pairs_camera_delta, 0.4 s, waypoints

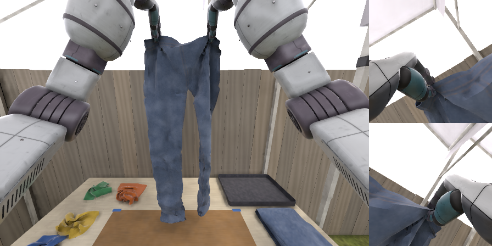R 125 -412 589, 0 52 86, 0 -86 52, 0, tips 19 43 153, 26 65 155, 5 62 153. L -134 -411 587, -1 52 86, 0 86 -52, 0, tips 21 -46 154, 33 -62 155, 5 -62 154. Base. Head 0 12. Camera 1598, 0 -98 -21

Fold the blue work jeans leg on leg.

R: position x=+1 y=+6 z=+58 rotation rx=+1.9 ry=+0.1 rz=-0.1 thumb thumb_x=+5 thumb_y=+28 thumb_z=-11 index index_x=+3 index_y=-21 index_z=-9 middle middle_x=+1 middle_y=-6 middle_z=-3 | L: position x=-1 y=+6 z=+58 rotation rx=+2.1 ry=+0.0 rz=+0.0 grip=+1 thumb thumb_x=+4 thumb_y=-28 thumb_z=-11 index index_x=-4 index_y=+18 index_z=-8 middle middle_x=+1 middle_y=+7 middle_z=-4 | base forward=+0 left=+0 turn_left=+0.0 | head pan=+0.0 tilt=+0.1
